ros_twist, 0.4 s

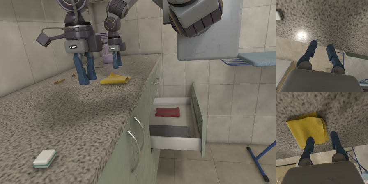R 360 -139 969, 0 0 -100, 1 -100 0, 44. L 297 269 1015, 0 0 -100, 0 -100 0, 25. Base. Camera 72 664 1115, 23 -92 -33, -97 -21 -9

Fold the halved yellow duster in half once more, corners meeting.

right_twist: {linear: {x: -0.020, y: 0.005, z: -0.085}, angular: {x: 0.16, y: 0.01, z: 0.00}}
right_gripper: {position: 0.046}
left_twist: {linear: {x: 0.000, y: 0.000, z: 0.000}, angular: {x: 0.00, y: 0.00, z: 0.00}}
left_gripper: {position: 0.025}
cmd_vel: {linear: {x: 0.000, y: 0.000}, angular: {z: 0.000}}
